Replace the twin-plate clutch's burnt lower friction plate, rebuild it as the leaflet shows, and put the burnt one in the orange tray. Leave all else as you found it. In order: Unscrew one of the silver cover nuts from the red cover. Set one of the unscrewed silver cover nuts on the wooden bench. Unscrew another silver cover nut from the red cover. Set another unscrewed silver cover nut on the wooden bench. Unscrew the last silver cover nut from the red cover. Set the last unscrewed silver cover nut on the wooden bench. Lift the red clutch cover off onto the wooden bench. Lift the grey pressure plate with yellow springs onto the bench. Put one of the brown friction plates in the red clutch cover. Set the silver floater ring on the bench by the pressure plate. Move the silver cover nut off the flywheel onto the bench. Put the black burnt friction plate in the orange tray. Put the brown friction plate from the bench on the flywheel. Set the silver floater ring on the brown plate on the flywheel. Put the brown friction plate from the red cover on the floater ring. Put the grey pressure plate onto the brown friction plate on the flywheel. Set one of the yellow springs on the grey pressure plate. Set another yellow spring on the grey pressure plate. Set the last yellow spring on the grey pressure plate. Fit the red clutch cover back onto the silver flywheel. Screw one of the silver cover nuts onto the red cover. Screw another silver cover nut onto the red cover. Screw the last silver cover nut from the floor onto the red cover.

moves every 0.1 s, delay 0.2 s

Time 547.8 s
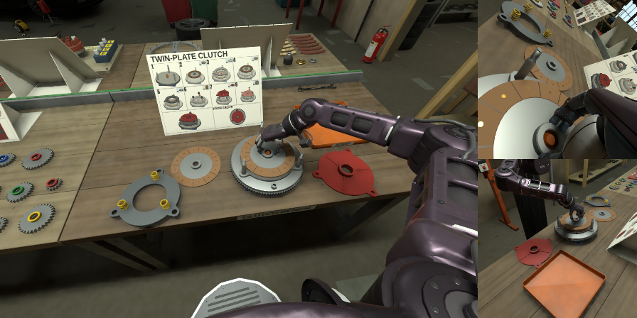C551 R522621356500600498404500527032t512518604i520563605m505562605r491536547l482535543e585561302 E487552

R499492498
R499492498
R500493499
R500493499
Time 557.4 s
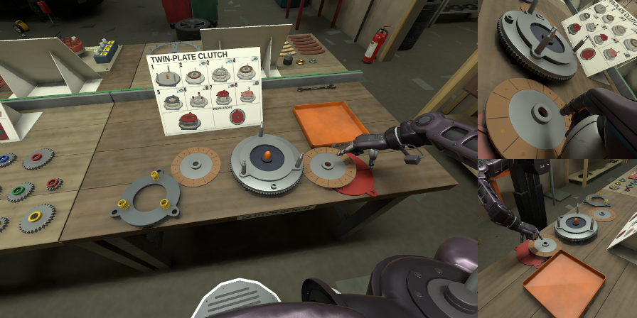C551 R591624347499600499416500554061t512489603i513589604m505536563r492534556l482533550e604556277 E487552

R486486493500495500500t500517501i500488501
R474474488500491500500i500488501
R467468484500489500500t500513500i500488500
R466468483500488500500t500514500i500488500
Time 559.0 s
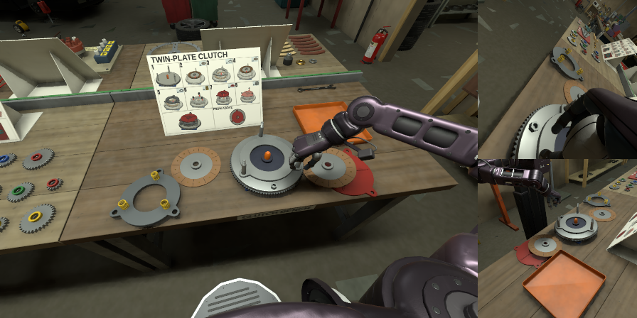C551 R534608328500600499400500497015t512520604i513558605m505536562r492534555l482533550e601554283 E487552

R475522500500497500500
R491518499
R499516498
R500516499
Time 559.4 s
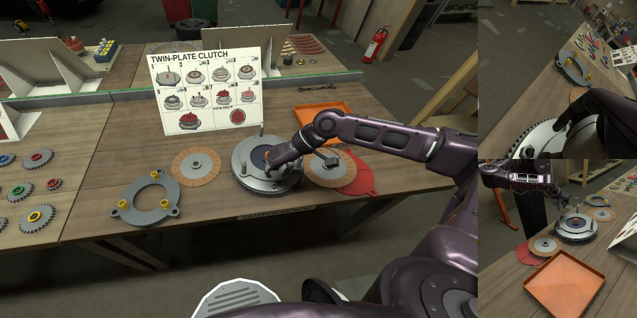C551 R524616328500600499400500492017t512519605i513560605m505536562r492534555l482533550e596558291 E487552

R499516500
R499514500
R500509500
hold
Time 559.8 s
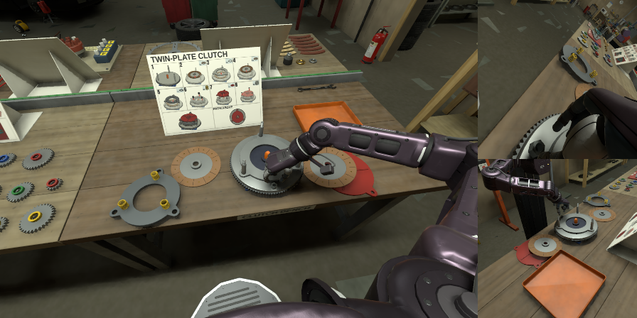C551 R523623328500600499400500492017t512519605i513560605m505536562r492534555l482533550e595561291 E487552

hold
R499499499
hold
R499501499500502500500
R500503499500507500500
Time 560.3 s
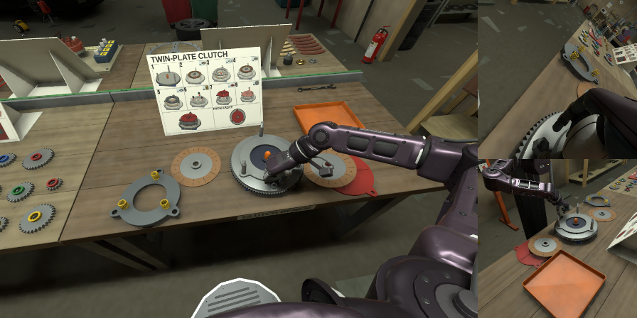C551 R524624328500600499400500492017t512519605i513560605m505536562r492534555l482533550e595562292 E487552

R500504498500512500500
R500505498500514500500
R500506499500511500500
R499507499
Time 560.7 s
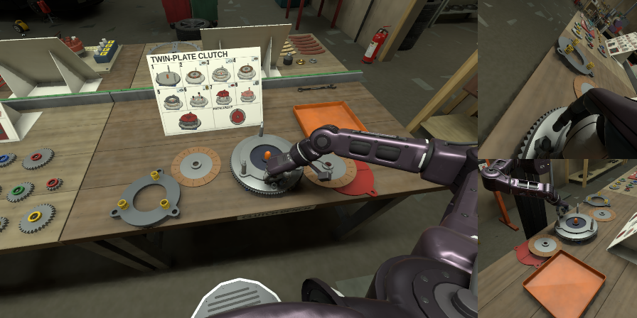C551 R524626328500600499400500507017t512519605i513560605m505536562r492534555l482533550e596562290 E487552

R499506500
hold
hold
hold
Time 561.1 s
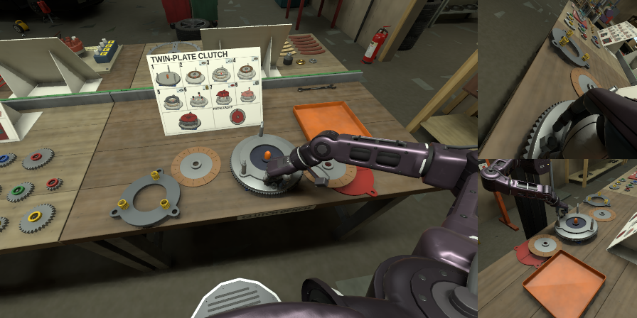C551 R524628328500600499401500511017t512519605i513560605m505536562r492534555l482533550e596562289 E487552

Rt500506500i500491501
hold
Rt500506500i500494500
Ri500496499
Rt500504499i500498499
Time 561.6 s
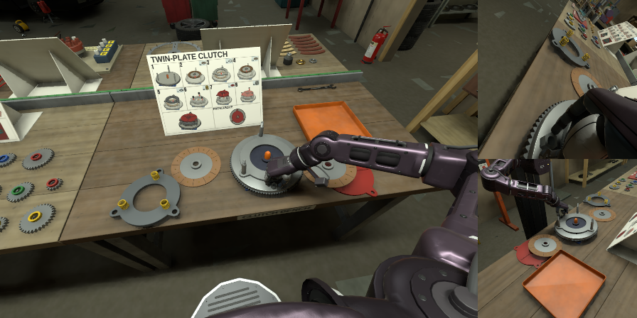C551 R524628328500600499401500511008t512524605i513553606m505536562r492534555l482533550e596562289 E487552

Rt500505499
hold
Rt500505499
Ri500497499
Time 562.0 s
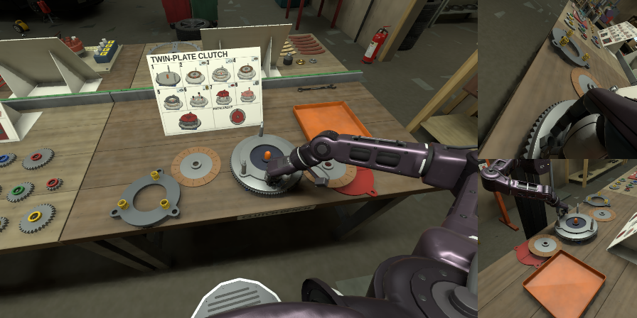C551 R524628328500600499401500511006t512526605i513552606m505536562r492534555l482533550e596562289 E487552

Rt501505499i501496499
hold
Rt501505499i501495499
hold
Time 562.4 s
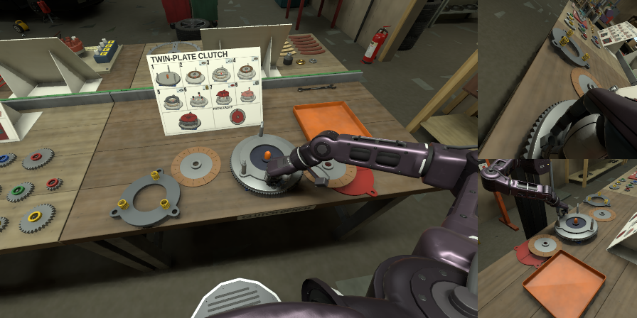C551 R524628328500600499401500511006t512527605i513553606m505537562r492534555l482533550e596562289 E487552

R499499499t500506499
R499495499i500494499
R499490500i500494498
R499485507500498500500i501493498
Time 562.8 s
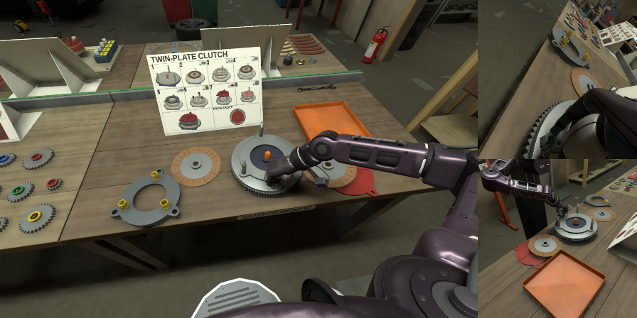C551 R524628328500600499401500511005t512527605i513553606m505537562r492534555l482533550e596562289 E487552

R498484515500494500500i501493498
R498489521500490500500t501507498i501493498
R499495524500488500500e486500518
R499499525500487500500i501492498
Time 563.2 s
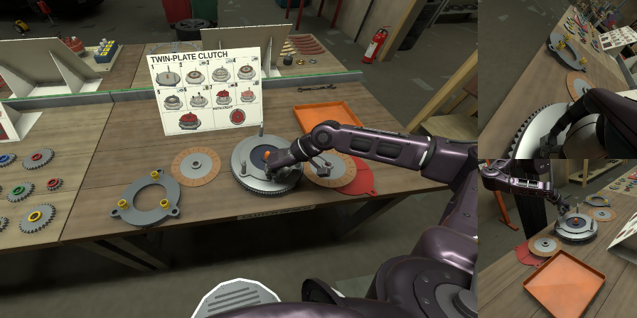C551 R524622332500600499400500506005t512527605i513552606m505536562r492534555l482533550e596561291 E487552

R499501525500487500500
R498506522500489500500t501508498
R498510518501492500500
R499508510501495500500i501491497
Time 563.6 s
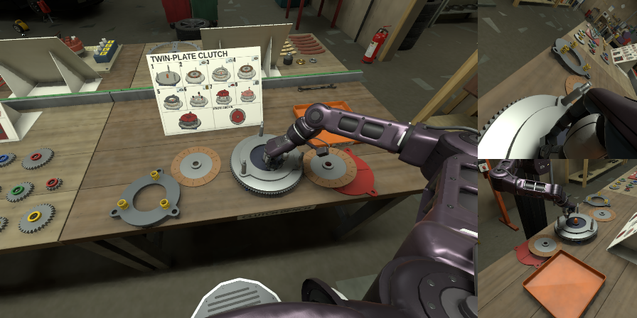C551 R524623343500600498401499486005t512527605i513552606m505536562r492534555l482533550e587563300 E487552

hold
R500499499500500499500
Rt501509497
Ri501491497
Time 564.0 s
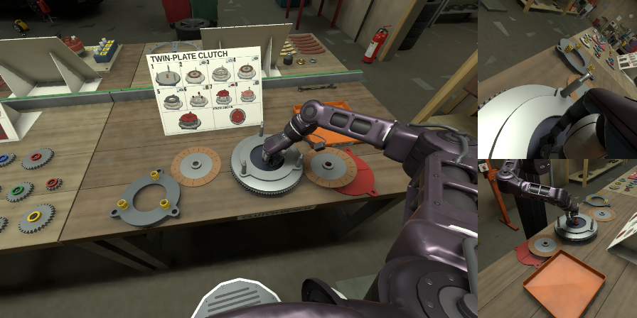C551 R524625346500600499402499481005t513527605i513552606m505536562r492534555l482533550e585564302 E487552

R499500500
Rt501510497
R499501499i501490497
R499502498
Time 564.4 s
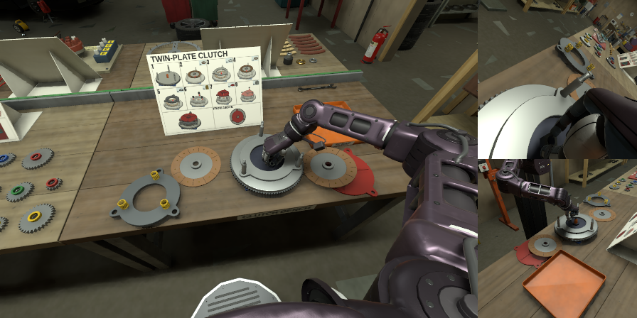C551 R524625346500600499402500482005t513527605i513552605m505536562r492534555l482533550e584564302 E487552

R499503498
R499503499t501511497
R498503499i502490497
R498503499
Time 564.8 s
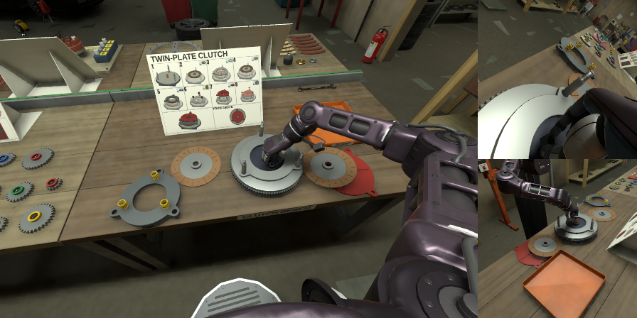C551 R524626346500600499402500482005t513527605i513552606m505536562r492534555l482533550e584565302 E487552

R499503499t501511497i502489497
R499501499
Rt501511497
hold
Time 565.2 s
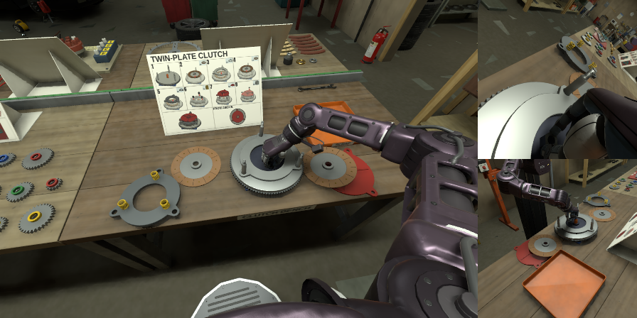C551 R524627346500600499402500482005t513527605i513552606m505536562r492534555l482533550e584565302 E487552

Rt501512497i501488496
Rt501506498i500494497
Rt501502498i500498497
Rt501501497i500500497
Rt501500498i500501498
Rt501499499i500502499
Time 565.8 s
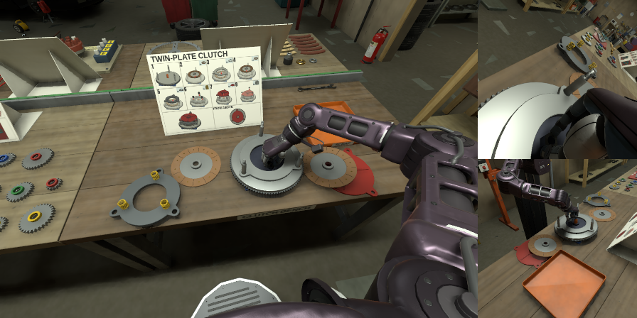C551 R524627346500600499402500482006t513526604i513552605m505536562r492534555l482533550e584565302 E487552

Rt501498500i500502500
Rt500497501i500503501
Rt499496501i499504502
Rt499496502
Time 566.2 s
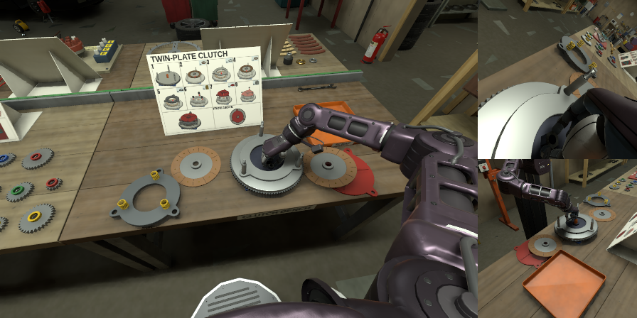C551 R524627346500600499402500482009t514524603i513555603m505536562r492534555l482533550e584565302 E487552

Rt499497501i500502501
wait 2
R499496499
R499492499
R499488499
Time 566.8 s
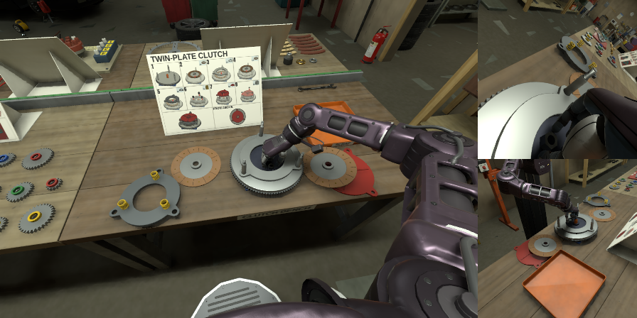C551 R524627346500600499402500482015t513520604i513559605m505536562r492534555l482533550e584565302 E487552

R500487499
R500491499
hold
hold
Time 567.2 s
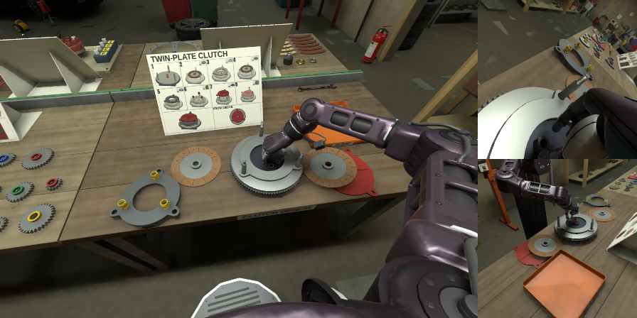C551 R524623346500600499402500482015t513520604i513559605m505536562r492534555l482533550e585564302 E487552

hold
R500497498501507500500
R501494498503515499500
R503492497503518499500
R502492496503518499500
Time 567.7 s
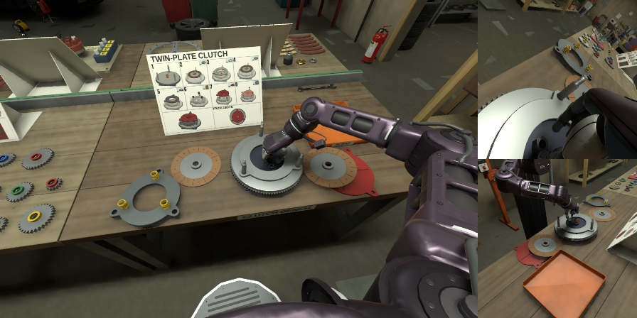C551 R524622345500600500401500488015t513520604i513559605m505536562r492534555l482533550e587563300 E487552

R502494497503518498500
R502496497503518498500
R503498496503518498500e510491490
R502499496503518497500
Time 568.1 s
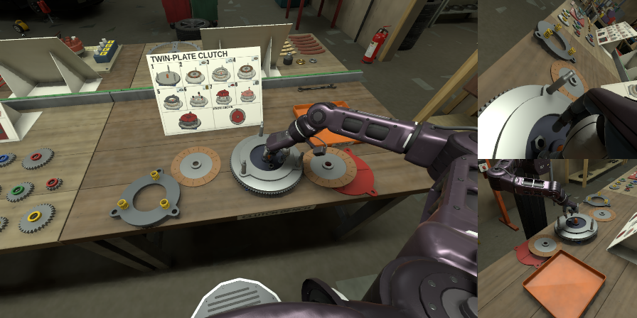C551 R525619345503600504401503514015t513520604i513559605m505536562r492534555l482533550e592560295 E487552

R502499496503518497500
R502500496503518497500
R502500497503518497500
R502501497502518497500
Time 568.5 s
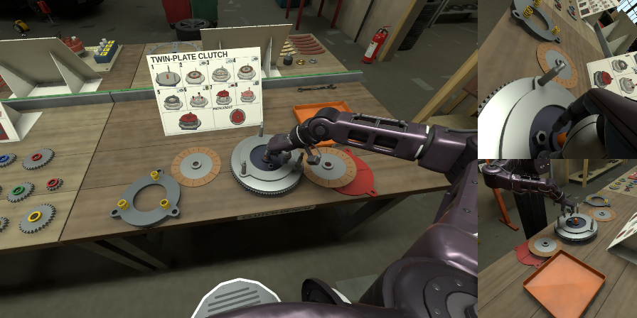C551 R527620344508600506407505536015t513520604i513559605m505536562r492534555l482533550e594558293 E487552

R502501497502519497500
R502502497502519497500
R501505497503518497500
R500508498502517497500
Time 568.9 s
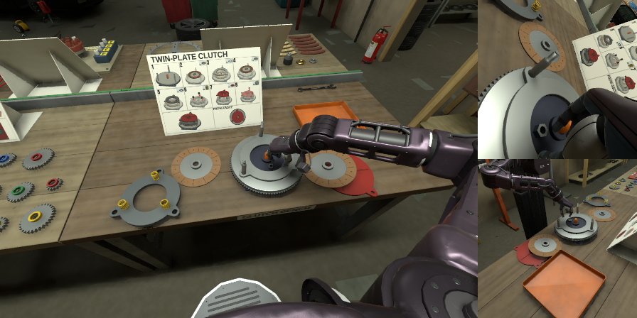C551 R528620343514599507422507562015t513520604i513559605m505536562r492534555l482533550e595559292 E487552

R499505499501511498500
R499502499
hold
hold
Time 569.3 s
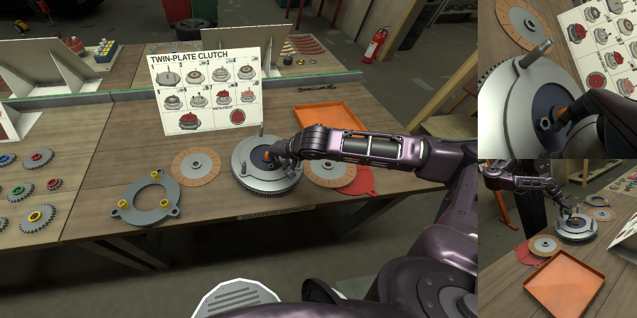C551 R529622342519598506435508575015t513520604i513559605m505536562r492534555l482533550e594561293 E487552

hold
Rt500486500i502507501r500499503
Rt502486501i503509501r500501505
Rt502486501i503509501r499501505
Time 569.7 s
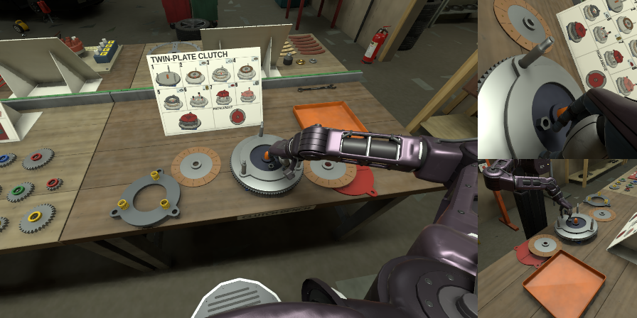C551 R529622342519598506435508576019t513517605i513560605m505536562r492533556l482533550e594561293 E487552

Rt501491500i503509500r499501505
Rt500491500i503509500r499501505
Rt499491499i502509499r500502505
Rt499491499i502509499r500502505
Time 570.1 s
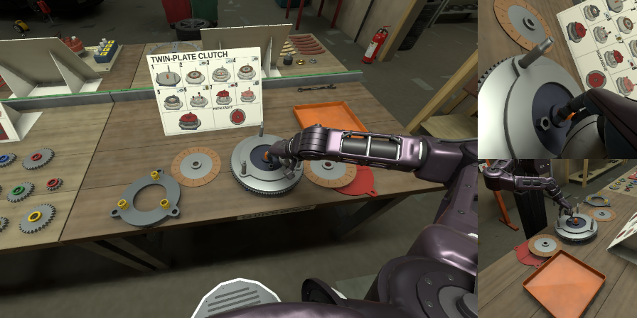C551 R529622342519598506435508576041t514501605i517573606m505536562r491534563l482533550e594561293 E487552

Rt499491498i501509499r500502505
Ri501509498
Ri501509498r500500503
Ri501509497r500500503
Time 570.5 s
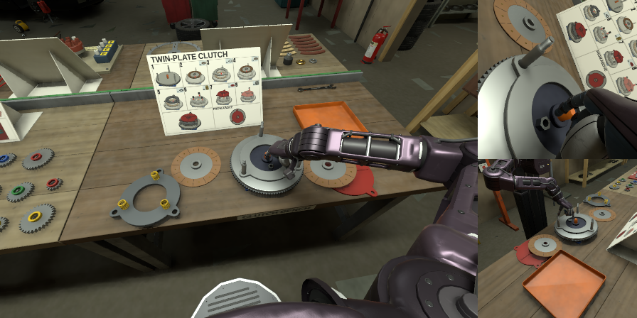C551 R529622342519598506435508576056t513491604i519583605m505536562r491536569l482533550e594561293 E487552

Ri501509497
Ri500509496r500500502
R500501499i500508496r500499502
R500505499i500507496r500499502
